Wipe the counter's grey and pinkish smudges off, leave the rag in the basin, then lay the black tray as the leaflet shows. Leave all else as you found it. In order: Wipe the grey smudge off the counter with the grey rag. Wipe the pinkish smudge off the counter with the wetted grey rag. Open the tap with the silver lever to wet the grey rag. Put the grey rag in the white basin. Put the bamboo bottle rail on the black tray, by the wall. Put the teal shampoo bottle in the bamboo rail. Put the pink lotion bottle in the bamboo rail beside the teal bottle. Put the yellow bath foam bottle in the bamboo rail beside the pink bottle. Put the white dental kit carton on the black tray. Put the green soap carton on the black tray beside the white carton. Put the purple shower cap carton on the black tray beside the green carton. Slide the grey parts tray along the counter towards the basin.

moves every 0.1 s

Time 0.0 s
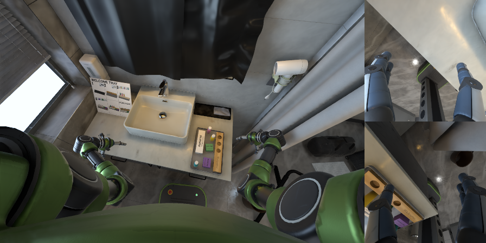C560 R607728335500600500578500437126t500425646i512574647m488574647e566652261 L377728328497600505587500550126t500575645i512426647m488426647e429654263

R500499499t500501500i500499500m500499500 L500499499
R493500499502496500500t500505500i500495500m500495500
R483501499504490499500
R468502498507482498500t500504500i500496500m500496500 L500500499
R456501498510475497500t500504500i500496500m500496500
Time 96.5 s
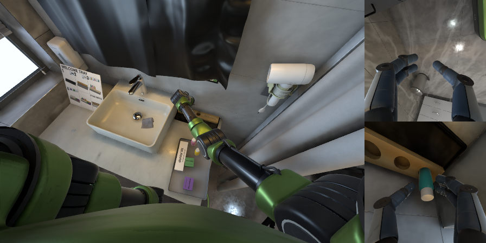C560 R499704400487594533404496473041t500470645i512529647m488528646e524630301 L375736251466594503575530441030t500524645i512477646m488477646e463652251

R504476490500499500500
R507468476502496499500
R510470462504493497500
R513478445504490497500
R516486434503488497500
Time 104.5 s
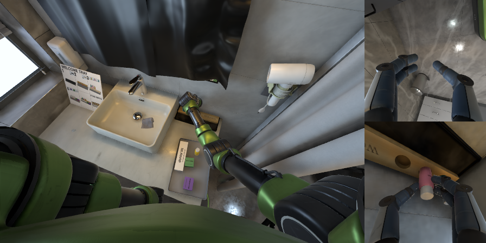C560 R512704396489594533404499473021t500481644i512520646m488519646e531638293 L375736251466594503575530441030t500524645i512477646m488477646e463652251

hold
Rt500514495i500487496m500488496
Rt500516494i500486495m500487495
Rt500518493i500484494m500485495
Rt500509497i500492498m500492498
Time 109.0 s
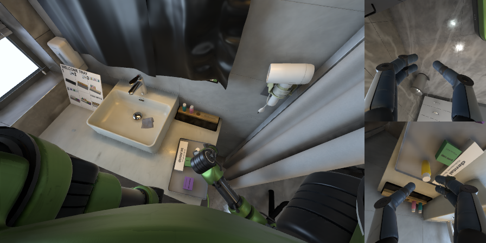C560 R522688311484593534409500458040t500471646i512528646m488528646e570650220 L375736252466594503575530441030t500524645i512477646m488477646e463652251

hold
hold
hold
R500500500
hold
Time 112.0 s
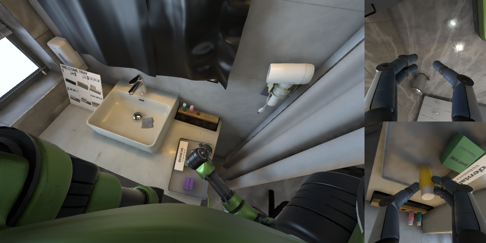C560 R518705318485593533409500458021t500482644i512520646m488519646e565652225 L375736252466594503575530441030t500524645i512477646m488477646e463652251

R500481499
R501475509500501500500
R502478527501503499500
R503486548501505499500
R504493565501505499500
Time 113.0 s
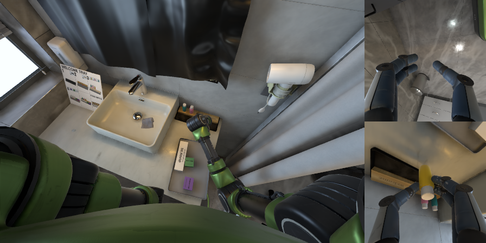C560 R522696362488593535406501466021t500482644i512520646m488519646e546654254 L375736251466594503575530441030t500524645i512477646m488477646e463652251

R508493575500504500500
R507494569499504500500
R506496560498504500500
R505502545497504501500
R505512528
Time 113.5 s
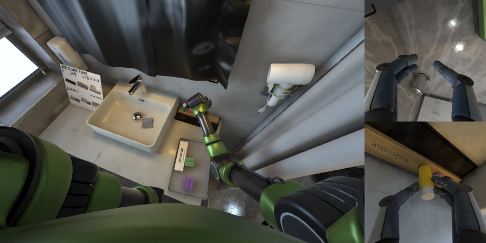C560 R525696389490594533404499472020t500482644i512520646m488519646e539646281 L375736251466594503575530441030t500524645i512477646m488477646e463652251

R503515514
R502510504500501500500
R501503501
hold
hold
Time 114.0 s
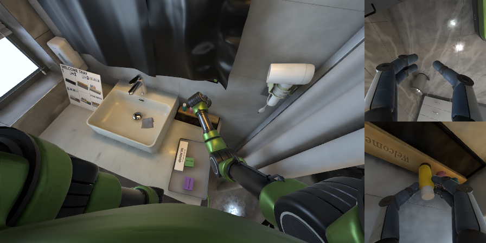C560 R525699391490594532404499473020t500482644i512520646m488519646e538643286 L375736251466594503575530441030t500524645i512477646m488477646e463652251

hold
R500500499
R500502499500500502500t500519492
R500504500
R500505500501500502500
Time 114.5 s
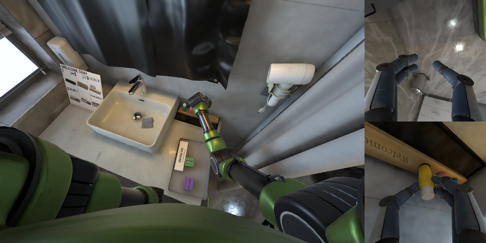C560 R525700391489594532404498473021t500482644i512520646m488519646e538643286 L375736251466594503575530441030t500524645i512477646m488477646e463652251

R500505500
R500506499
R500505499
R500505499
R500505499
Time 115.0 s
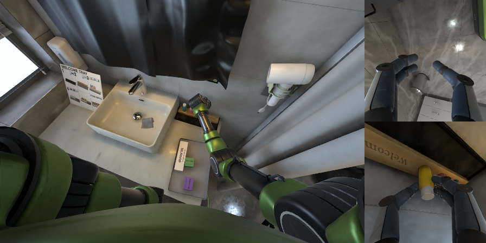C560 R525703392488594533404497473021t500482644i512520646m488519646e538644286 L375736251466594503575530441030t500524645i512477646m488477646e463652251

R501506499
R501504499
R501502499
hold
hold
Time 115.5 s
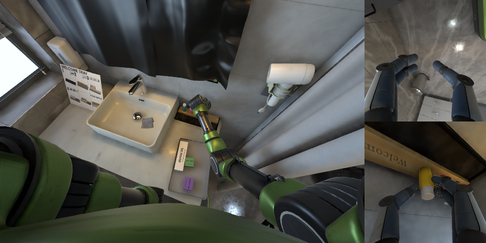C560 R525704392488594533404497473021t500482644i512520646m488519646e538643286 L375736251466594503575530441030t500524645i512477646m488477646e463652251

Rt500510497i500490497m500491497
Rt500501500i500499500m500499500
Rt500499500i500501500m500501500
Rt500498500i500503500m500503500
Rt500497500i500504500m500504500
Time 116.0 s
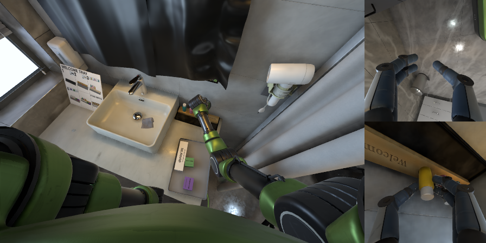C560 R525705392488594533404497473026t500479645i512523646m488521646e538643286 L375736251466594503575530441030t500524645i512477646m488477646e463652251

Rt500493500i500507500m500507500
Rt500493500i500505500
hold
Rt500497500m500502500
Rt500498501
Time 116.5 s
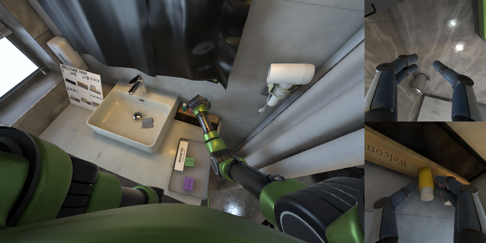C560 R525705392488594533404497473039t500471645i512528646m488528646e538644286 L375736251466594503575530441030t500524645i512477646m488477646e463652251

hold
hold
R502486495
R503474491500501500500
R503469489500507503500
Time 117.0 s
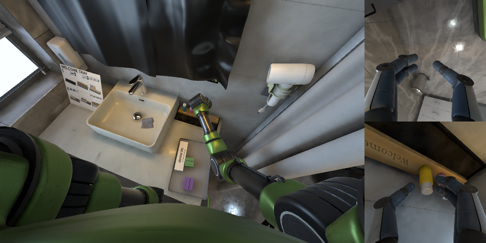C560 R526699390488594533404497474041t500470646i512528646m488528646e539644284 L375736251466594503575530441030t500524645i512477646m488477646e463652251

R502475488501516506500
R499485490502525510500
R497494490502531513500
R494501489502534516500
R492504488501535517500
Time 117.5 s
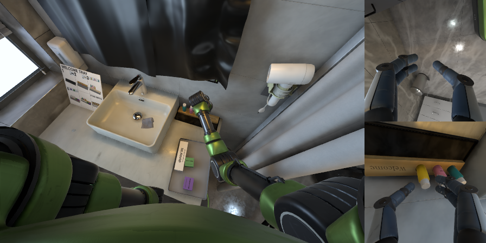C560 R524695386487590541403480513041t500470646i512528646m488528646e539645282 L375736251466594503575530441030t500524645i512477646m488477646e463652251

R489507485501535518500
R488508483500534518500
R487509480499534519500
R486509479498533520500
R485509477497533521500
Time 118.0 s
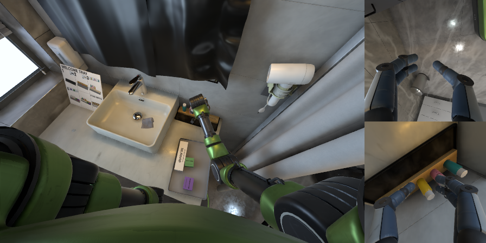C560 R518699378485586548432456558041t500470646i512528646m488528646e539646280 L375736251466594503575530441030t500524645i512477646m488477646e463652251

R484509475496533521500
R483509473495533520500
R483507472494533520500
R483506470493532520500
R483504468493532520500
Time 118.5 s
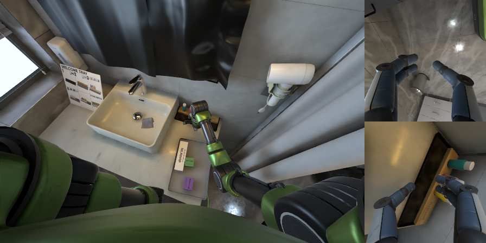C560 R511702366484586549483449584041t500470646i512528646m488528646e542649272 L375736251466594503575530441030t500524645i512477646m488477646e463652251

R484502466492533520500
R484500465491533519500
R484498464489533518500
R485497464488533517500
R485495464487533516500
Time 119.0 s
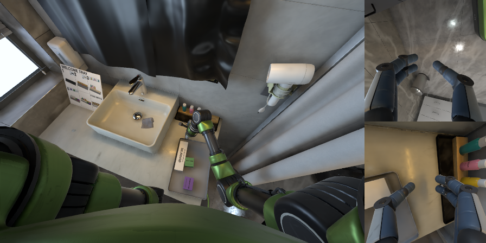C560 R504702351484588544540465585041t500470646i512528646m488528646e545653261 L375736251466594503575530441030t500524645i512477646m488477646e463652251

R486493463487533515500
R487491463486534514500
R489489463485534513500
R490488464484534511500
R491488466484534509500
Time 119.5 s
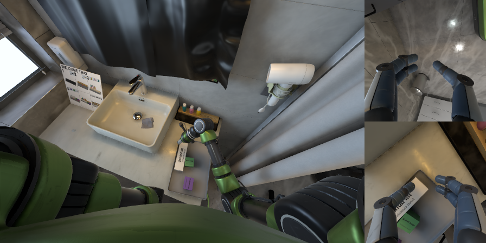C560 R498698336487594531582492557041t500470646i512528646m488528646e548655249 L375736251466594503575530441030t500524645i512477646m488477646e463652251

R492488468484534507500
R493488471483535505500
R495489474483535503500
R496491478483535501500
R497494484485533500500
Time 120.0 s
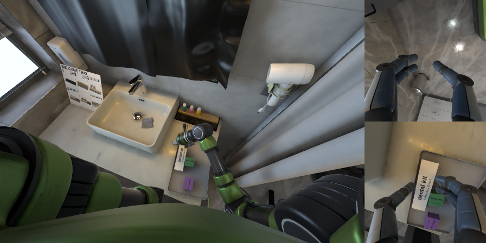C560 R496694324494599512600506508041t500470646i512528646m488528646e551655241 L375736252466594503575530441030t500524645i512477646m488477646e463652251

R497498489487529498500
R499505494490522498500
R499510497493514498500
R500509499
R500504499499503500500
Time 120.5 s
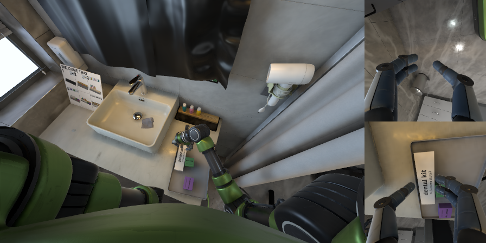C560 R495696322498600501598502481041t500470646i512528646m488528646e551655242 L375736251466594503575530441030t500524645i512477646m488477646e463652251

hold
hold
R501500499
hold
hold
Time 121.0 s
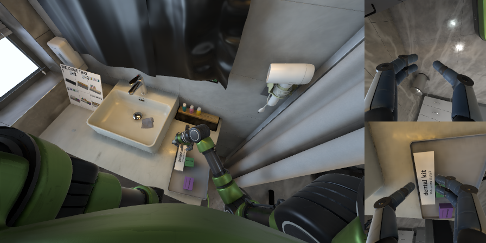C560 R495696322497600501598503480041t500470646i512528646m488528646e551655241 L375736252466594503575530441030t500524645i512477646m488477646e463652251

R500513499t500492500i500509500m500509500
R500525499t500490500i500510500m500510500
R500535499m500509500
R500536499
R500533499500500500500
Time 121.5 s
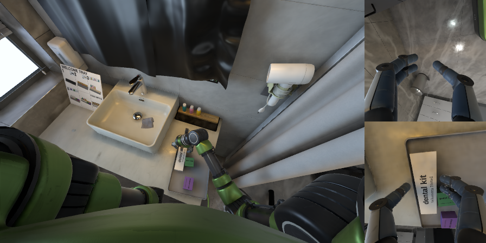C560 R495708322497600501598503480060t500461646i512537646m488538646e552655241 L375736251466594503575530441030t500524645i512477646m488477646e463652251

R500527499
R500517500
hold
hold
hold
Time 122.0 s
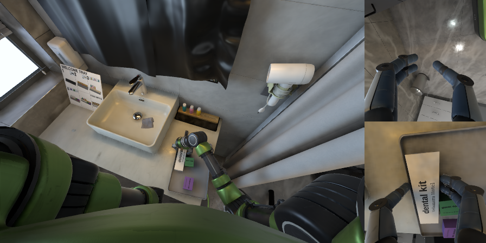C560 R495714322498600501598502480060t500460646i512538646m488538646e552655241 L375736251466594503575530441030t500524645i512477646m488477646e463652251

Rt500504500i500496500m500496500
Rt500505500i500495500m500495500
Rt500505500
Rt500505500i500496500m500495500
Rt500505499i500496500
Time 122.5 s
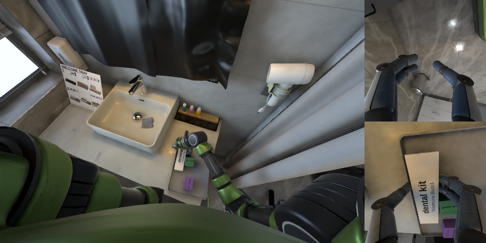C560 R495714322498600501598503480051t500466646i512533646m488533646e552655241 L375736251466594503575530441030t500524645i512477646m488477646e463652251

Rt500516496i500488498m500489498
Rt500525492i500481496m500482496
Rt500523493
Rt500520495m500482496
Rt500517496i500483497m500484497
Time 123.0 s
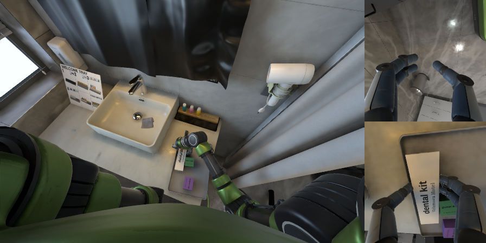C560 R495714322498600501598503480046t500469644i512532646m488532646e552655241 L375736251466594503575530441030t500524645i512477646m488477646e463652251

R501498499t500515497i500485497m500485497
R500487499t500514497i500486497m500487497
R500475499500498500500t500513497i500488497m500488497
R500466499503492501500i500489498m500489498
R501464498507485503500t500512498m500490498
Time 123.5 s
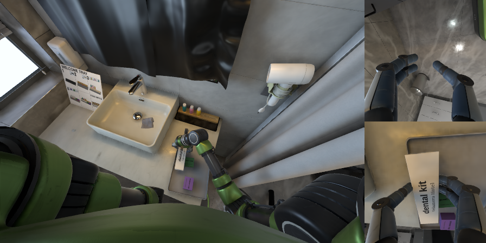C560 R495705322497600502599504486047t500468645i512532646m488532646e552655241 L375736251466594503575530441030t500524645i512477646m488477646e463652251

R503465497510478504500
R503467497512474504500
R504470497513472503500t500512498i500490498
R504475496514472502500m500491498
R505480496514472501500
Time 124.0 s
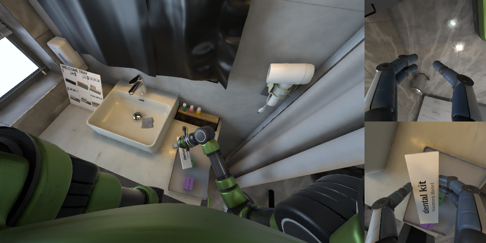C560 R496692321488597519596507526047t500468645i512532646m488532646e553655237 L375736251466594503575530441030t500524645i512477646m488477646e463652251

R505484496514472499500
R506488497515472497500
R506492497515472496500
R507496497515472495500t500511498
R507498498515472494500
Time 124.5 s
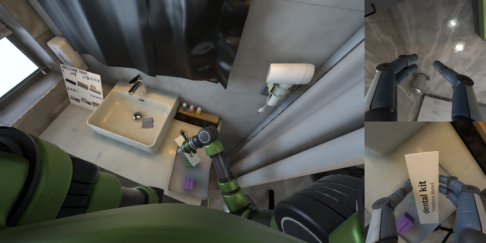C560 R498688320481592534577492564047t500468645i512532646m488532646e554654235 L375736252466594503575530441030t500524645i512477646m488477646e463652251

R508501499515473493500
R508503500515473491500
R508505501515474490500
R508507502515474489500
R508508504514474488500
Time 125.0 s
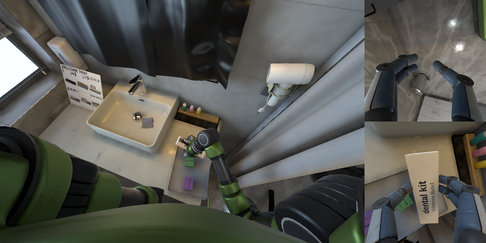C560 R502690321477586546543467584047t500468645i512532646m488532646e555654233 L375736252466594503575530441030t500524645i512477646m488477646e463652251

R509509505514474487500
R508509506514475486500
R508510507513475485500
R508510509512475484500
R508509511512475483500
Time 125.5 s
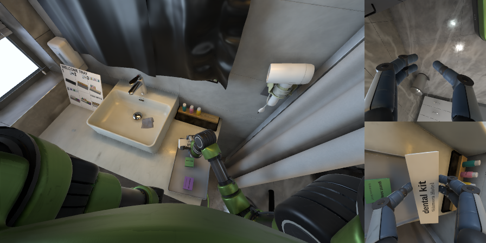C560 R505694325475581553500445583047t500468645i512532646m488532646e555654233 L375736252466594503575530441030t500524645i512477646m488477646e463652251

R508508513511476483500
R508508514511476482500
R507507516510476481500
R507506517509476481500
R506504519508476480500
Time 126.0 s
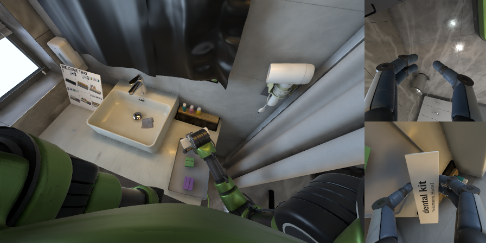C560 R509698332477579557455440566047t500468645i512532646m488532646e554655236 L375736252466594503575530441030t500524645i512477646m488477646e463652251

R507503520507476480500
R506502522507476480500
R506501523506476480500
R505499524505476480500
R505498525504476480500
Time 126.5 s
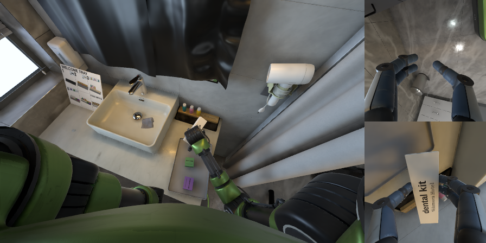C560 R511698342480581556419454537047t500468645i512532646m488532646e551655242 L375736251466594503575530441030t500524645i512477646m488477646e463652251

R504496526503475480500
R504495527502475480500
R503493527501475480500
R503493527500475480500
R503492527499475480500
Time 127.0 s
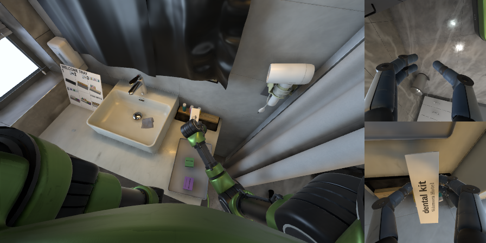C560 R512696354484585550402481501047t500468645i512532646m488532646e546654251 L375736251466594503575530441030t500524645i512477646m488477646e463652251

R503491528499475481500
R502490528498474482500
R502490527497474482500
R501490526496473483500
R501490525495473483500
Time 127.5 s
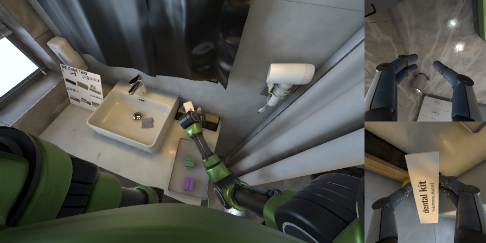C560 R513693366490591540408507462047t500468645i512532646m488532646e542653260 L375736251466594503575530441030t500524645i512477646m488477646e463652251

R501491524494473484500
R501491523493473485500
R500493522492473486500
R500495520492473487500
R500498517491472488500
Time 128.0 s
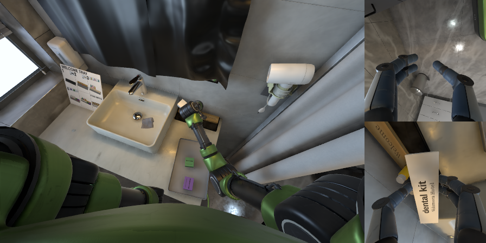C560 R513690376498597526434518427047t500468645i512532646m488532646e538650270 L375736251466594503575530441030t500524645i512477646m488477646e463652251

R500500513490472489500
R500504510490473490500
R500511506490475491500
R501525503493482494500
R501538501
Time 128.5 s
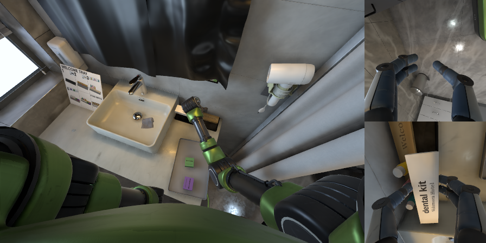C560 R513696380504599512467513407047t500468645i512532646m488532646e537648276 L375736251466594503575530441030t500524645i512477646m488477646e463652251

R501541499
R500535499
R500521499
hold
hold
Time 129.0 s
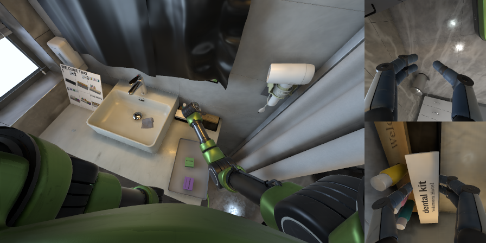C560 R513708380504599512468513406047t500468645i512532646m488532646e537647277 L375736251466594503575530441030t500524645i512477646m488477646e463652251

hold
hold
hold
R501499499
hold
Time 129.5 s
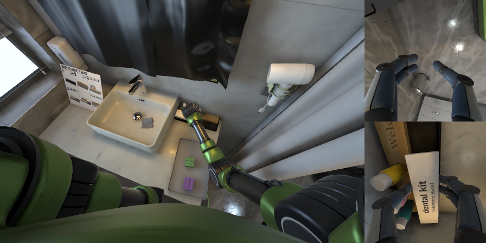C560 R513708380504599512468513406047t500468645i512532646m488532646e537647276 L375736251466594503575530441030t500524645i512477646m488477646e463652251

R501499498
hold
hold
R501499499
hold
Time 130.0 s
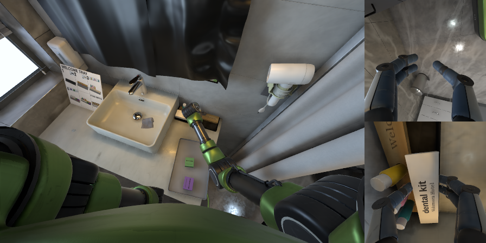C560 R513707379504599512468513406047t500468645i512532646m488532646e537648276 L375736251466594503575530441030t500524645i512477646m488477646e463652251

hold
R501501500
R501503500500501500500
R501505500
R501506499
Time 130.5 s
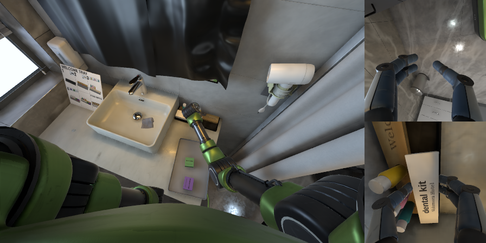C560 R514709380504599512467513406047t500468645i512532646m488532646e537647277 L375736251466594503575530441030t500524645i512477646m488477646e463652251

R500506499
R500505499
R500505499
R501505499
R501506499
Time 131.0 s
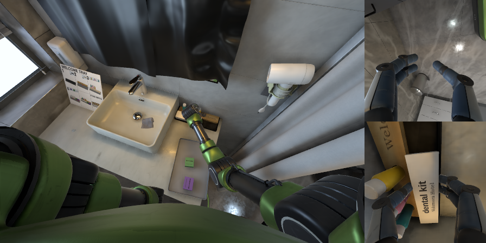C560 R514712380504599512467513406047t500468645i512532646m488532646e537647277 L375736251466594503575530441030t500524645i512477646m488477646e463652251

R501506499
hold
hold
R500500499
hold
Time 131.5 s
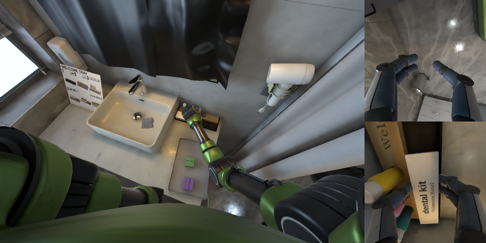C560 R514713380504599512467513406047t500467645i512532646m488532646e537647277 L375736251466594503575530441030t500524645i512477646m488477646e463652251

hold
Rt500505499i500495499m500496499
Rt500501500i500500501m500500501
Rt500499500i500502500m500502500
Rt500498500i500503500m500503500
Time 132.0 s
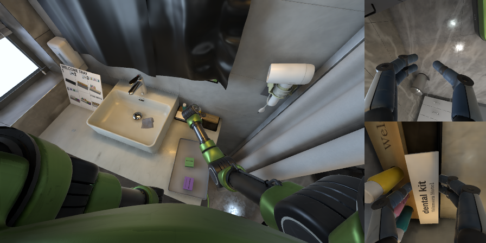C560 R514713380504599512467512406051t500465645i512534647m488534647e537647277 L375736251466594503575530441030t500524645i512477646m488477646e463652251

Rt500497500i500504500m500504500
Rt500494500i500505500m500505500
hold
Ri500503500
hold
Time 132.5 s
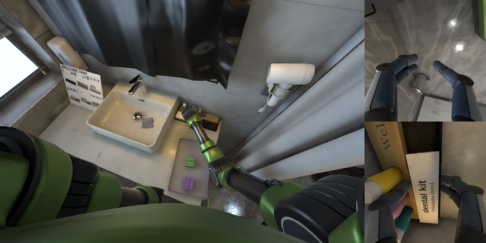C560 R514713380504599512467513406062t500460645i512539647m488539646e537647277 L375736251466594503575530441030t500524645i512477646m488477646e463652251

Rm500501500
hold
hold
R501487499
R501473499
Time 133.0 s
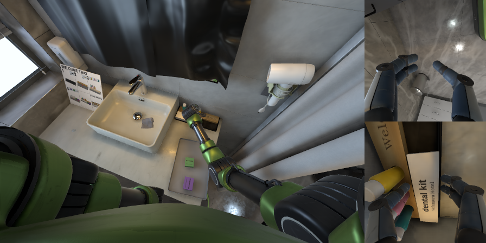C560 R514711380504599512467513407062t500459645i512539647m488539646e537647277 L375736251466594503575530441030t500524645i512477646m488477646e463652251

R501458496501499501500
R500453490502498502500
R498464469504496504500
R497480447506494506500
R496494430505493507500
